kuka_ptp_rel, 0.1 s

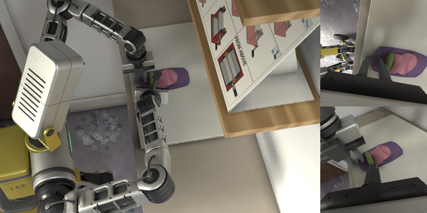R joints 109 9 -101 98 -96 30 -150, 425 192 906, 26 76 -60, 95 -32 0, 0. L joints -39 123 48 115 113 -82 -47, 386 265 877, 3 0 -100, 100 -7 3, 24. Torso joints 231. Base. Camera 245 -801 2274, 11 55 -83, 97 -23 -3

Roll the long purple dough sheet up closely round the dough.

R: GRIP(0.4)
L: PTP_REL {A1 -0.10, A2 -0.12, A3 -0.14, A4 0.11, A5 -0.20, A6 0.16, A7 -0.01}
